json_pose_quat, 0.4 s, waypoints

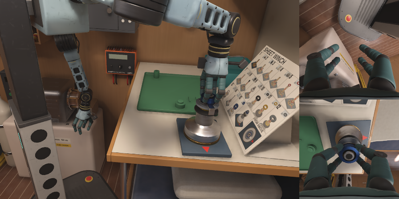R 339 -490 1048, 0 0 -100, -64 -76 0, 25, tips 19 -20 130, 19 21 130, -19 24 131, -19 -24 131. L 159 201 575, -20 2 -98, -90 -40 17, 46, tips 19 31 131, 19 -31 131, -19 -31 131, -19 31 131. Base. Camera -208 -857 1358, 56 68 -47, 79 -61 5
{"right": {"position": [0.339, -0.490, 1.048], "rotation": [0.002, 0.939, -0.343, -0.001], "gripper": 0.025, "thumb": [0.019, -0.020, 0.130], "index": [0.019, 0.021, 0.130], "middle": [-0.019, 0.024, 0.131], "ring": [-0.019, -0.024, 0.131]}, "left": {"position": [0.159, 0.201, 0.575], "rotation": [0.046, 0.831, -0.547, -0.090], "gripper": 0.046, "thumb": [0.019, 0.031, 0.131], "index": [0.019, -0.031, 0.131], "middle": [-0.019, -0.031, 0.131], "ring": [-0.019, 0.031, 0.131]}, "base": [0.000, 0.000, 0.000]}

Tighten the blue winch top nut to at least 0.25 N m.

{"right": {"position": [0.338, -0.488, 1.049], "rotation": [0.002, 0.634, -0.773, 0.001], "gripper": 0.010, "thumb": [0.019, -0.004, 0.124], "index": [0.019, -0.006, 0.118], "middle": [-0.019, -0.007, 0.117], "ring": [-0.019, 0.006, 0.118]}, "left": {"position": [0.159, 0.202, 0.575], "gripper": 0.047, "index": [0.019, -0.031, 0.132], "middle": [-0.019, -0.031, 0.132], "ring": [-0.019, 0.032, 0.132]}}
